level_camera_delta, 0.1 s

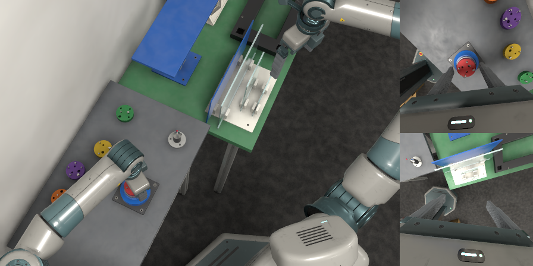R 314 1072 648, 0 100 0, 76 0 66, 128. L -127 1292 340, 0 100 0, -57 0 82, 80. Base. Camera 1373, 5 93 37, 100 -5 0

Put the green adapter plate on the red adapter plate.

R500500500500500500500 L497470515500493500500 B500500500
